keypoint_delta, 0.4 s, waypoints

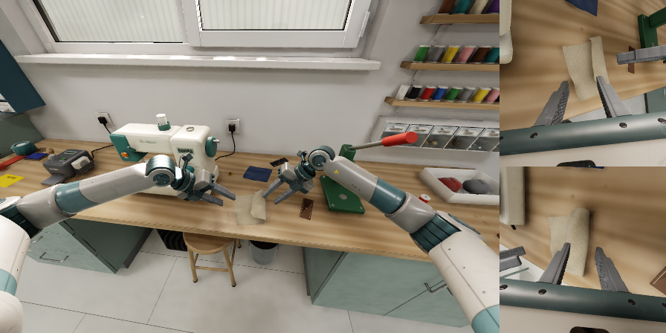R 88 528 484, -55 83 11, 83 56 -10, 48. L -89 498 447, 61 75 26, 79 -61 -9, 53. Base. Camera 588, 0 61 80, 100 0 0

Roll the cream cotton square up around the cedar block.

R561487423506484561520495560 L617495534433570482419519482 B500500500
